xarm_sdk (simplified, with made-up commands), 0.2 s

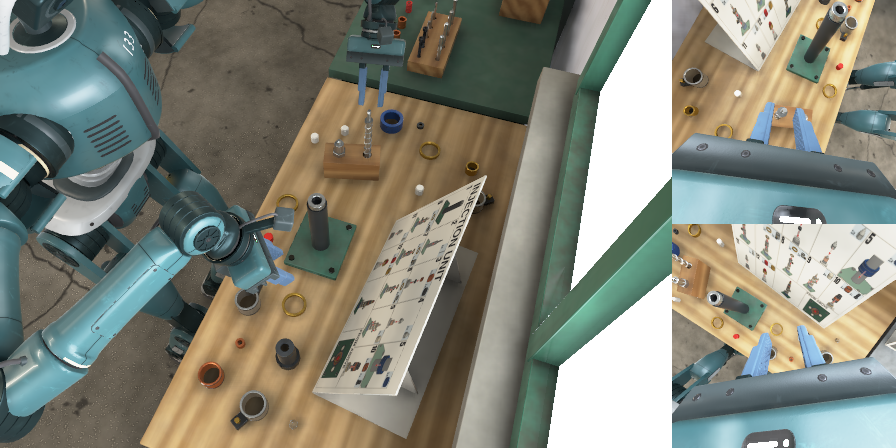R 456 -144 305, 30 30 -91, 71 -71 0, 38. L 452 300 228, 12 -56 -82, -98 -21 0, 28. Base. Camera 682 -443 1032, -20 47 -86, 93 36 -2
right.set_servo_cartesian([455.6, -143.8, 304.6, -179.9, -25.0, 45.0])
right.set_gripper_position(290)
left.set_servo_cartesian([452.0, 300.0, 227.9, 180.0, -35.1, -77.8])
left.set_gripper_position(216)
base.move(0.0, 0.0, 0.0)

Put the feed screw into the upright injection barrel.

right.set_servo_cartesian([455.9, -143.7, 304.3, -179.8, -25.1, 45.0])
left.set_servo_cartesian([453.0, 292.4, 205.0, 180.0, -35.1, -77.8])
base.move(-0.2, -0.1, 0.0)
